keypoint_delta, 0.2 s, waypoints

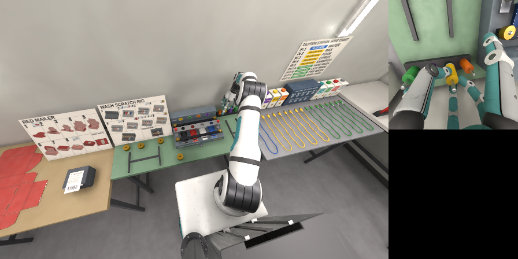R 260 750 761, -18 98 -5, -70 -10 70, 20, tips 0 -18 147, 90 -29 145, 10 13 146, -12 16 146, -99 -32 140. Base. Head -14 54. Camera 837, 0 81 58, 100 0 0

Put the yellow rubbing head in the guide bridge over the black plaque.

R501470500488499510508501490t500511494i500500500m495493496r506492496l500500500 B500500500
